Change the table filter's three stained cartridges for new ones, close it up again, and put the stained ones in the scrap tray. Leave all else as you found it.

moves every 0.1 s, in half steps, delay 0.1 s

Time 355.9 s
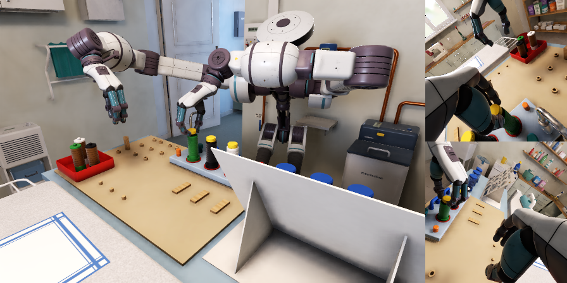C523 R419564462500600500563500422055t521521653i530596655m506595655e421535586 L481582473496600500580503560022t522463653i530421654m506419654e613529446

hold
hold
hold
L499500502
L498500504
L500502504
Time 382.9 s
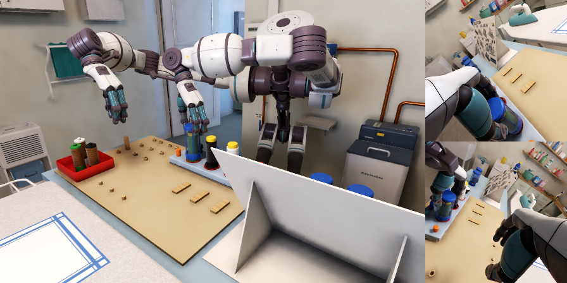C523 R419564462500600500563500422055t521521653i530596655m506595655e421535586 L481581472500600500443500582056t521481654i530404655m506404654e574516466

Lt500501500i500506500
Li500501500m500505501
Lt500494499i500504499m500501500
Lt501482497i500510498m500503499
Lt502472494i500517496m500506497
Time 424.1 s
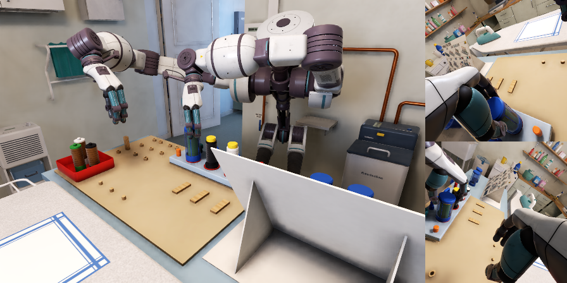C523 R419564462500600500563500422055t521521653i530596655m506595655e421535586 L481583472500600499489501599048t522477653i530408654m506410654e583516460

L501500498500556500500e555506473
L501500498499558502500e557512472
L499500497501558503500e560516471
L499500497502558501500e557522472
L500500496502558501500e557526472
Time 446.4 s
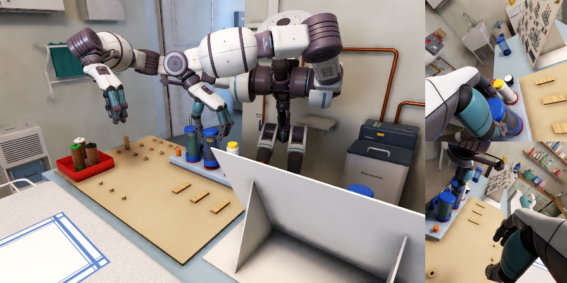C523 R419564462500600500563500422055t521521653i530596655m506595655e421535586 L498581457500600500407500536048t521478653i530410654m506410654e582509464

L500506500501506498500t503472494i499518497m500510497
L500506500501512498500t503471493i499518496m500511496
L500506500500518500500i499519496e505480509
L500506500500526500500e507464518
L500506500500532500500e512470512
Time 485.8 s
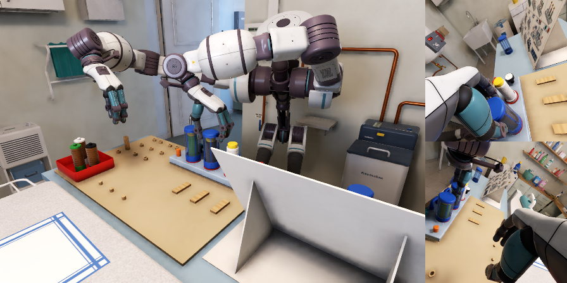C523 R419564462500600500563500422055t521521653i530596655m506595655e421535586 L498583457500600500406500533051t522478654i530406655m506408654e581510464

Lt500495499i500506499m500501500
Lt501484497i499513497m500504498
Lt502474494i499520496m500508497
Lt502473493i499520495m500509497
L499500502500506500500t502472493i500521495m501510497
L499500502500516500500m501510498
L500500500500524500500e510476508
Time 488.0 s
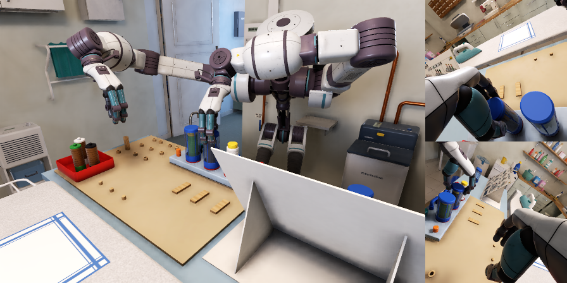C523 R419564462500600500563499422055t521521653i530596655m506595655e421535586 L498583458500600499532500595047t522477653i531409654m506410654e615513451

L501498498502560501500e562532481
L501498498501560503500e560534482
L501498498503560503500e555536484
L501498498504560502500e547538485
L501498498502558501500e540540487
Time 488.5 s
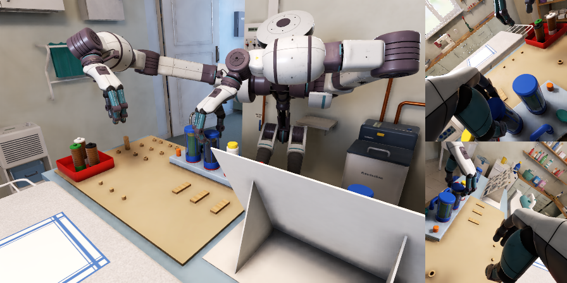C523 R419564462500600500563500422055t521521653i530596655m506595655e421535586 L498583458500600499579500562047t522477653i531409654m506410654e630521446

L501498498502558501500e531542487
L498498499504556502500e521544487
L498498499504552502500e511538489
L499498497502544501500
L499498497502536501500
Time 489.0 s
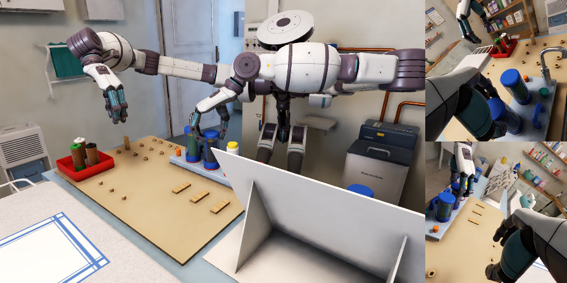C523 R419564462500600500563500422055t521521653i530596655m506595655e421535586 L498583458500600499599500514047t522477653i531409654m506411654e637531443

L499498497503528499500
L499498497503518499500
L499498497502510501500
hold
hold
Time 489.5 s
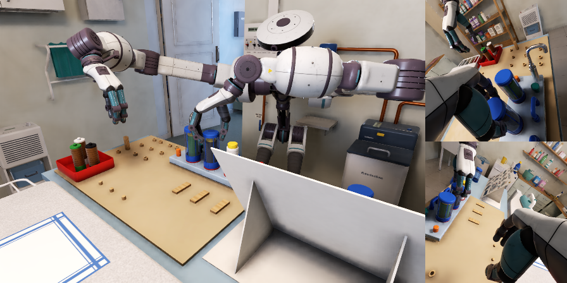C523 R419564462500600500563500422055t521521653i530596655m506595655e421535586 L498583457499600499600501494047t523477653i531409654m506411654e637537442

L498498499503498499500t500478496i498515497m500506498
Lt500492499i499505499m500502499
Lt500501500i500499500m500499500
L499498497
Li500499500m500499500
Lt500500499m500499500
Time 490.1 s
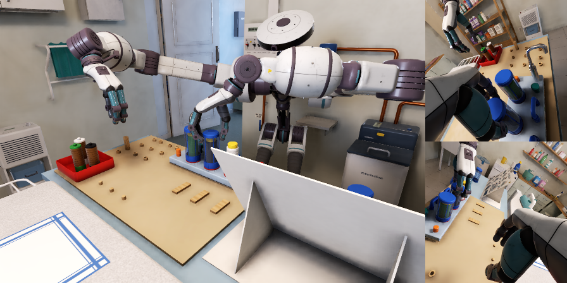C523 R419564462500600500563500422055t521521653i530596655m506595655e421535586 L498583457500600500600500494051t523479653i531407655m506410654e637538441

Lt500502500i500497500m500497500
Lt499505500i500493500m500492500
Lt498506500i499492500m500492500
Lt499503500i499496500
Lt499500500
hold
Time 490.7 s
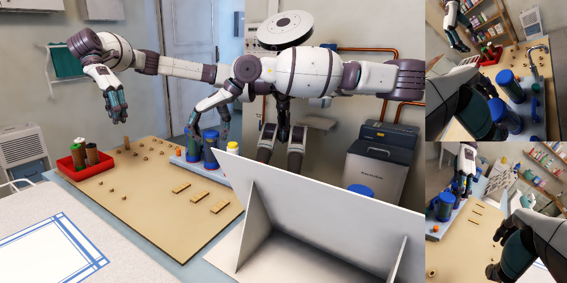C523 R419564462500600500563500422055t521521653i530596655m506595655e421535586 L498583457500600500600500495065t522485653i530400655m506400654e637538441

L500500500500498500500
L500502500500486500500
L500502500500472500500e504472506
L500500500500456500500e502452512
L501498503500442500500e497452512
L499498502498430499500e480490502
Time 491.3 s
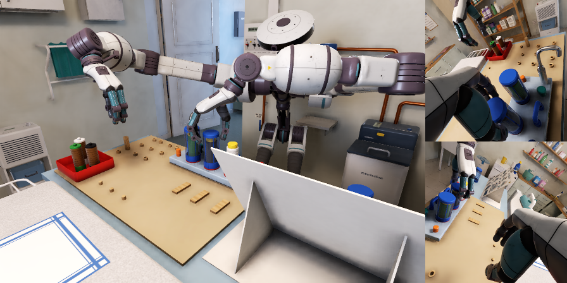C523 R419564462500600500563500422055t521521653i530596655m506595655e421535586 L498583457500600501599500515064t522484653i530400655m506400654e637532443

L497498501498422499500e460514496
L500502500498416499500e445500501
L498498499498412499500e432466512
L499498502498410499500e418454520
L498500504497410497500e410458523
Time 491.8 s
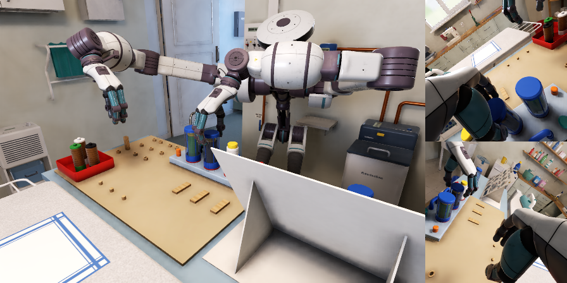C523 R419564461500600500563500422055t521521653i530596655m506595655e421535586 L498583457499600501562499578064t522484653i530400655m506400654e627528444

L497500501497410497500e406448532
L498502499499410497500e405458536
L500500500499410497500e407470535
L502500501500410496500e410458544
L499500502498410495500e414444555
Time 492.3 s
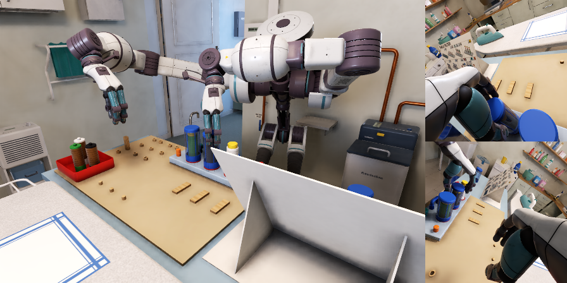C523 R419565462500600500563500422055t521521653i530596655m506595655e421536586 L498583457498600501482499598064t522484653i530400655m506400654e604518451

L499500502500410496500e418448556
L499498502500410496500e427456554
L500498500501412498500e436474544
L499500502501430498500e455508518
L500498500501454498500e474524500
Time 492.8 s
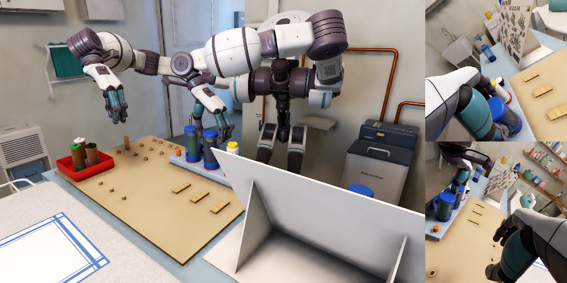C523 R419564462500600500563500422055t521521653i530596655m506595655e421535586 L498583457499600499414499551064t522484653i530400655m506400654e585507465

L500500500501476498500
hold
L499500502
Lt500498500i500501500m500501500
Lt500495500i500505500m500505500
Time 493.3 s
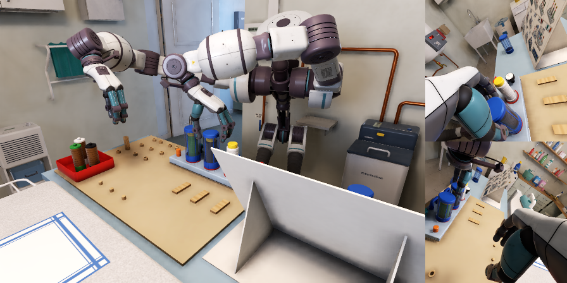C523 R419564462500600500563500422055t521521653i530596655m506595655e421535586 L498583457500600499405500531064t522484653i530400655m506400654e581510465

Lt500495500
Lt500495500i500505500m500505500
Lt500496500i500505500m500505500
Li500505500m500505500
Lt499502500i500499500m500501500
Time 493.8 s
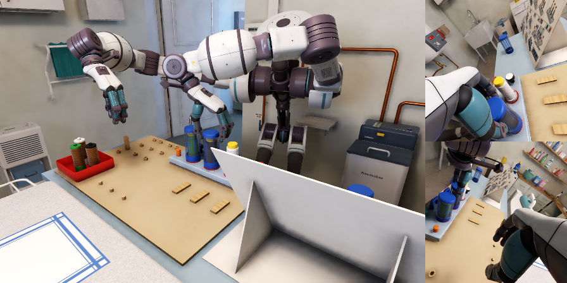C523 R419564462500600500563500422055t521521653i530596655m506595655e421535586 L498583457500600499405500531052t522478653i530406655m506407654e581510465

L500500500500506500500t500492499i500505499m500502499
L500500500500514500500t501481497i500512498m500505498
L500500500500522500500t502471493i499519496m500509497e508480508
L500500500500530500500t502473494e508462516
L500500500500540500500t502472494i499519496m501510498e517464511
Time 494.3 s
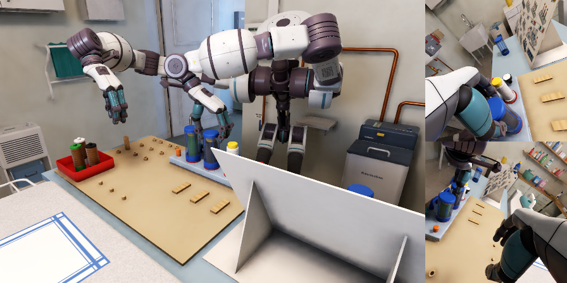C523 R419565462500600500563500422055t521521653i530596655m506595655e421535586 L498583457500600500409500540048t522476653i530407654m505409654e582508465

L500500500500550500500e526476500
L500500500500556500500
L501500498500560500500e544500477
L501500498500562500500
L501500498501560503500
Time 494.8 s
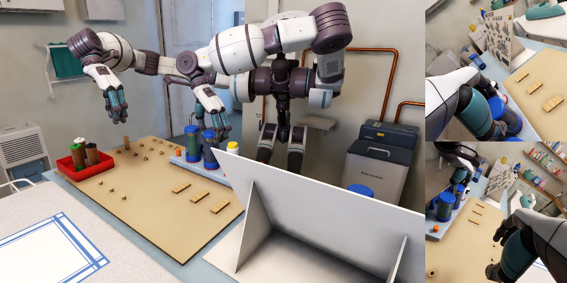C523 R419564462500600500563500422055t521521653i530596655m506595655e421535586 L498583458501600500438501578048t522476653i529407654m506409654e590503464

L500500500501560503500
L498500499499562502500e557516472
L498500499500562500500e562546457
L501500498502560501500e564552456
L501500498501560503500e566534467
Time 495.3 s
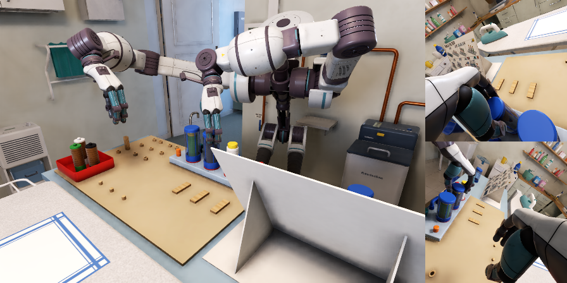C523 R419564462500600500563500422055t521521653i530596655m506595655e421535586 L498583458501600500492500600048t521476653i529408654m506409654e605508456

L501500498499562502500e567522476
L501500498501562503500e568522479
L501500498501562503500e565528480
L501500498501560503500e562532481
L499500497502560501500e558534481
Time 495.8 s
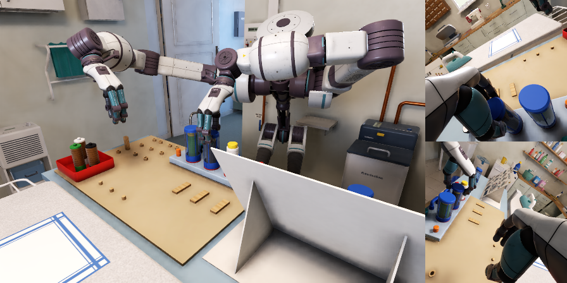C523 R419564462500600500563500422055t521521653i530596655m506595655e421535586 L498583458501600499548500587048t522477653i529408654m506410654e622515449

L499500497502558501500e550536484
L499500497501554503500e545536486
L499500497504546502500e535530489
L499500497504540502500
L498500499502530501500
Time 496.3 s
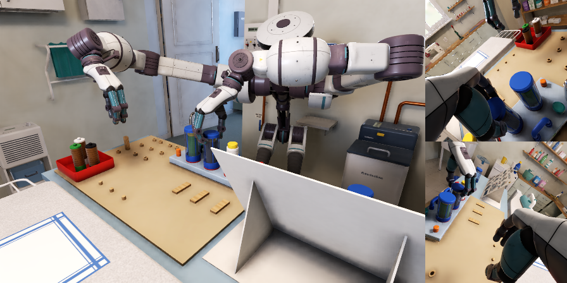C523 R419564462500600500563500422055t521521653i530596655m506595655e421536586 L498583457501600499586500552047t523477653i529408654m506410654e634523445

L498502499502522501500t499471493m500507498
L498502499502512501500
Lt496471493i501518496
hold
hold
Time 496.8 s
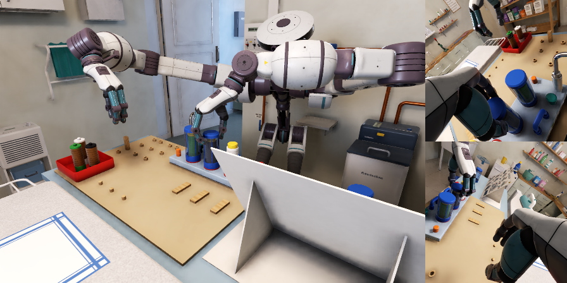C523 R419564462500600500563500422055t521521653i530596655m506595655e421535586 L498583457500600500593500536047t525477653i529408654m505411654e636527444

L498502499500514500500
L498502499500526500500
L500502500502528501500t494471493m501506498
L499502502502528501500e506516496
L497502501
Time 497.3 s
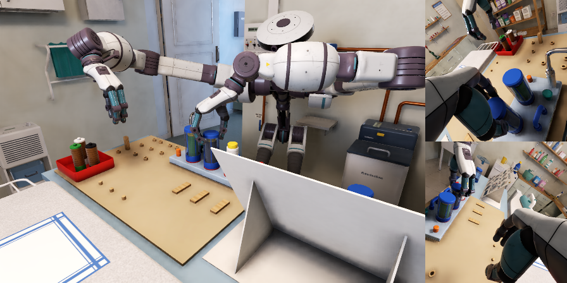C523 R419564462500600500563500422055t521521653i530596655m506595655e421535586 L498583457500600500597500524046t527476653i530408654m505411654e637530443

L497502501500508500500
Lt490472492
hold
L498502499502506501500
L498502499502516501500t489472493
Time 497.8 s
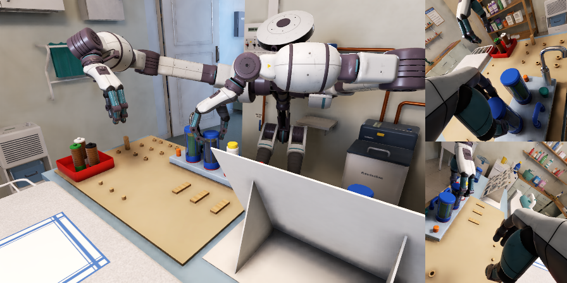C523 R419564462500600500563500422055t521521653i530596655m506595655e421535586 L498583457500600500599500517046t527476653i530408654m505411654e637531443

L497502501500526500500
L496502500500532500500t488473493m502506498
L496502498501530498500
L497502497503520499500t486473492m502507498
L498502499502512501500t484473492
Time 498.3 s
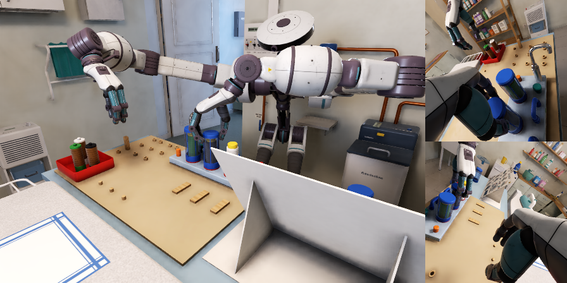C523 R419564462500600500563500422055t521521653i530596655m506595655e421535586 L498583457500600500600500498046t529476653i530408654m505411654e637536442

hold
Lt482472492
hold
L498500499500514500500
L498500499500522500500
L498500499501526498500e491516496
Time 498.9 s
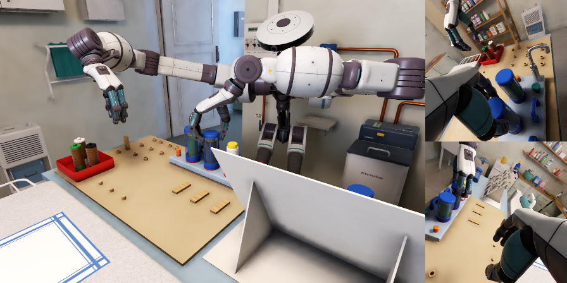C523 R419564462500600500563500422055t521521653i530596655m506595655e421535586 L498583457499600500600501495046t529476653i529408654m505411654e637537442

L498500499501526498500e488514497
hold
L497500501
L497500501500510500500
hold
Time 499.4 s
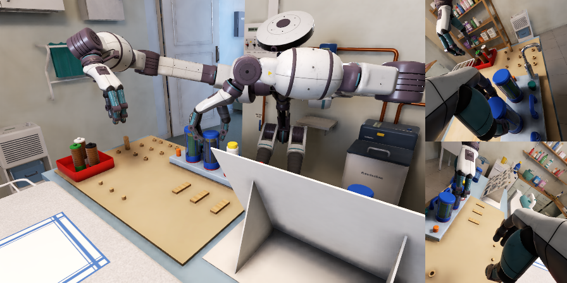C523 R419564462500600500563500422055t521521653i530596655m506595655e421536586 L498583457500600500599500485046t529476653i529408654m505412654e636539441

hold
L497502501500496500500
L497502501500486500500
L497500501500482500500
L498500499500482500500t494480496i501514498m502505499
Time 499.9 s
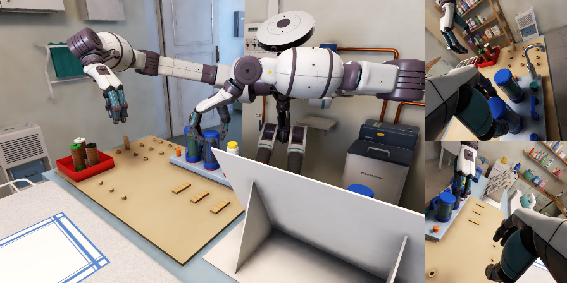C523 R419564462500600500563500422055t521521653i530596655m506595655e421536586 L498583457500600500600500492046t527476653i530408654m505411654e637537442

L496500498500490500500t498493499i500504500m501503500
Lt504500500i499499500m499501500
Lt503500500i499498500m499500500
hold
L500502500503500499500t501499500i500498500m500499500
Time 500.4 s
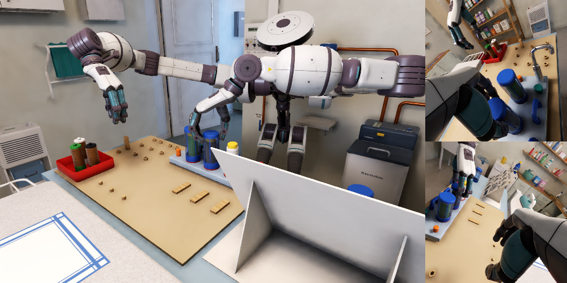C523 R419564462500600500563500422055t521521653i530596655m506595655e421536586 L498583457499600499600501502050t526479654i530407655m505410654e637535442

Lt501501500i500497500m500497500
L500502500500500500500t499505500i500493500m500491500
Lt496506500m501491500
L500500500t495504500i500497500
Lt496501500
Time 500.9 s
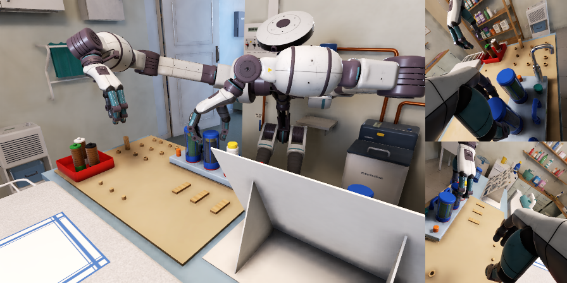C523 R419564462500600500563500422055t521521653i530596655m506595655e421536586 L498583457500600500600500501061t526483654i530401655m505402655e637536442

hold
hold
hold
L499494502e499490502
L499486502e498484504
L499474502
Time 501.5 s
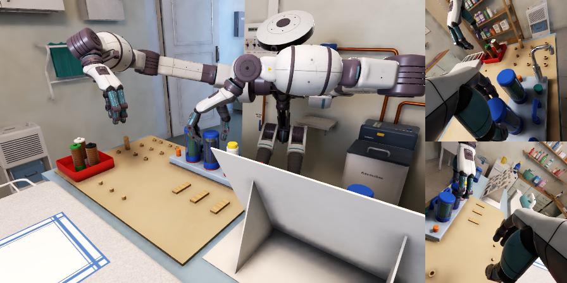C523 R419564462500600500563500422055t521521653i530596655m506595655e421535586 L498582457500600500600500501064t522484654i530400655m506400655e637535442

L499466502
L498456499
L502458496
L507462494500498500500
L517470490500496500500t500501500i500498500m500498500e517482505
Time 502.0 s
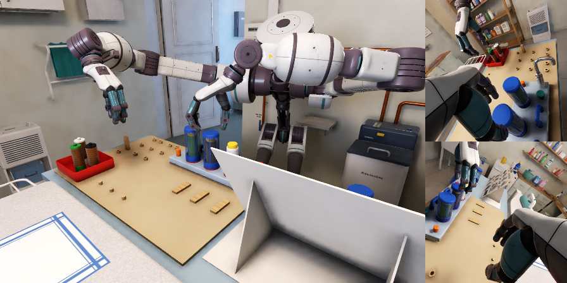C523 R419564462500600500563500422055t521521653i530596655m506595655e421536586 L498572457500600500600500502064t522484654i530400655m506400655e637531443

L533484477500492500500t500505500i500495500m500495500e533486505
L549494462500488500500i500495500m500495500e550496504
L559502453500484500500e559502505
L562504450500482500500e560504506
L562504450501482498500e560504508
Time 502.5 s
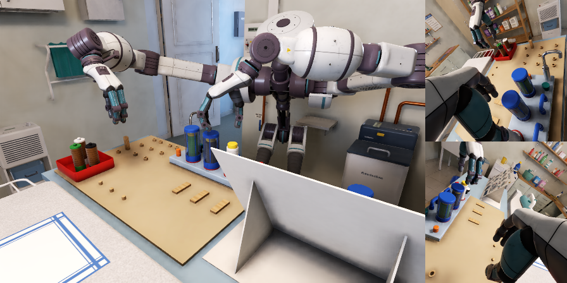C523 R419565462500600500563500422055t521521653i530596655m506595655e421535586 L510570448500600500599500512073t522489654i530395655m506395655e647528444

L560502450501484498500e559502510
L560502450500484500500e556504511
L559500449500482500500
L559504449501482498500
L559504449498484499500
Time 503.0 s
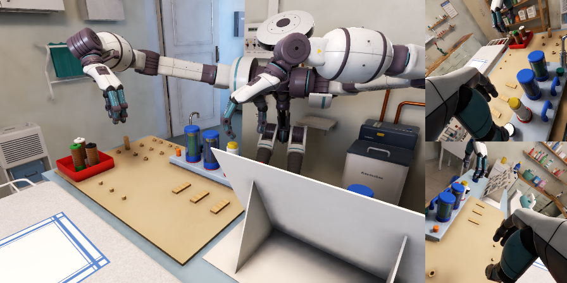C523 R419564462500600500563500422055t521521653i530596655m506595655e421535586 L526570434500600501596500529074t522489654i530395655m506395655e664530447

L559502449498484499500e550504515
L560502450500482500500e548502516
L564500447500482500500e548506516
L568502446501484498500e547506518
L567506448501484498500
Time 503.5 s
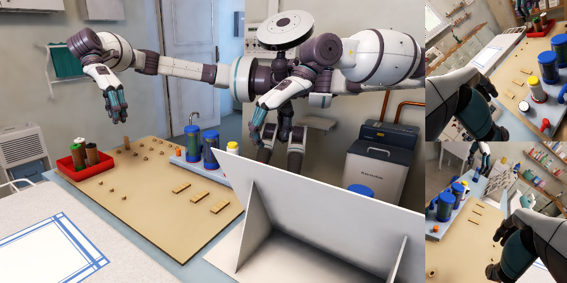C523 R419564462500600500563499422055t521521653i530596655m506595655e421535586 L543571420499600500590500544074t522489654i530395655m506395655e677532451

L565506449498482499500
L563504448498482499500
L564508447500482500500e538504518
L563508448500484500500
L562506450498484499500
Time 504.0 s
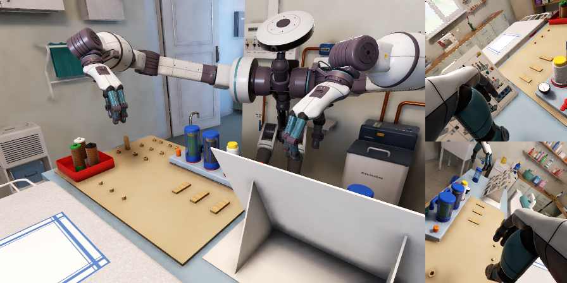C523 R419564462500600500563500422055t521521653i530596655m506595655e421536586 L561573405499600501581500558074t522489654i530395655m506395655e689535455

L565504449498482499500
L566500447500482500500
L562500450501484498500e524502515
L557504452499484497500e521498513
L548508459498484499500e518504510
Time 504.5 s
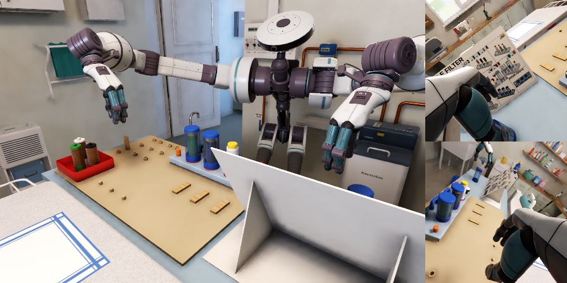C523 R419564462500600500563500422055t521521653i530596655m506595655e421535586 L579574391500600501571500570074t522489654i530395655m506395655e698538460

Re501500498 L538514466500486500500e514506508
L527518477500490500500
L517520485
L508518490
L508528497
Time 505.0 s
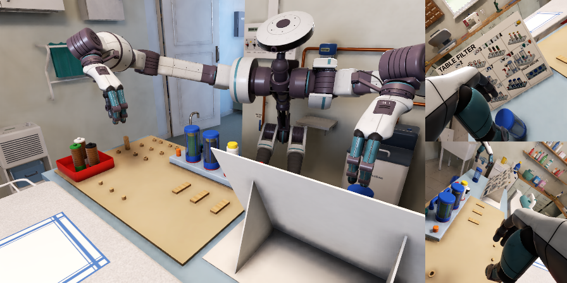C523 R419564462500600500563500422055t521521653i530596655m506595655e421535586 L586578384499600501565500576074t522489654i530395655m506395655e701540462

L504532500
L502534501
L500536500
L500536500
L500534500e504506502
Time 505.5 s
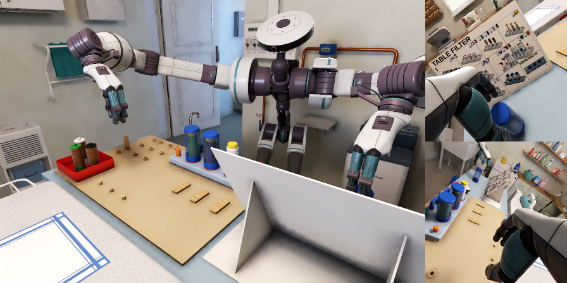C523 R419564462500600500563500422055t521521653i530596655m506595655e421535586 L587587384500600500565500576074t522489654i530395655m506395655e703543462

L500532500
L500524500
L499518502
L499508502
hold
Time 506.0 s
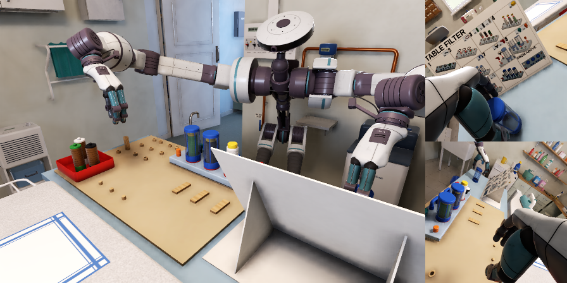C523 R419564462500600500563500422055t521521653i530596655m506595655e421535586 L587593384500600500565500576074t522489654i530395655m506395655e703545462

L500500500
hold
Lt500498500i500502500m500502500
Lt500495500i500505500m500505500
Li500505500m500505500
Lt500496500i500505500m500505500
Lt500497500i500505500m500505500
Lt499496500i500505500m500505500
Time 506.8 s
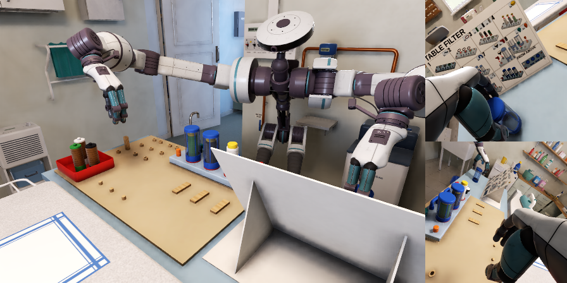C523 R419564462500600500563500422055t521521653i530596655m506595655e421535586 L587594384500600500565500576064t522484654i530400655m506400655e703546462

Li500505500m500505500
Lt500496500i500505500m500505500
Lt500496500i500505500m500505500
Lt500496500i500505500m500505500
Lt500499500i500501500m500501500
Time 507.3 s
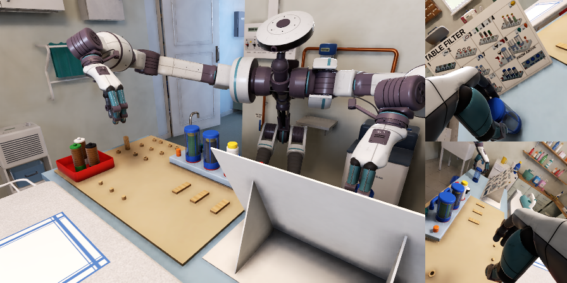C523 R419564462500600500563500422055t521521653i530596655m506595655e421535586 L587594384500600500565500576052t521480654i530408655m506408655e703546462

Lt501490498i500505499m500502499
Lt501481496i500510498m500505498
Lt502476495i499515497m500508498
hold
Lt502477496i499517497m501510498
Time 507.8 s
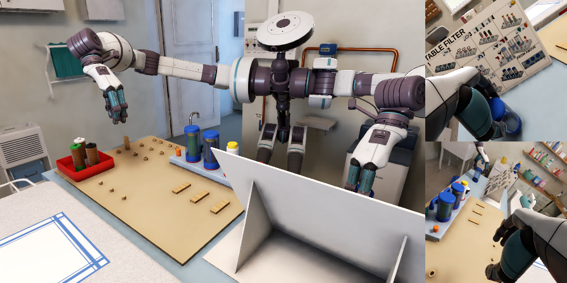C523 R419564462500600500563500422055t521521653i530596655m506595655e421535586 L587594384500600500565500576048t521477653i530409655m506409654e703546462

hold
L500498500t502476495
L500494500
L500486500
L499472502
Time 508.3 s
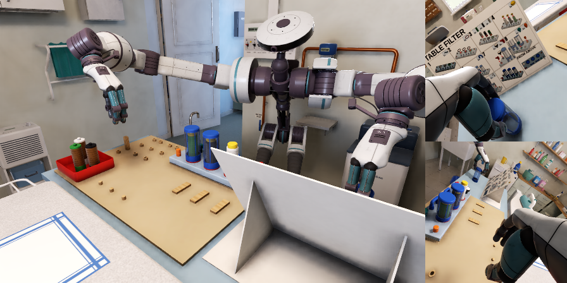C523 R419564462500600500563500422055t521521653i530596655m506595655e421535586 L587593384500600500565500576047t521478653i530410655m506410655e703546462

L497460503
L497452501
L500448500e494478500
L498444499e492476499
L498440499e490474498
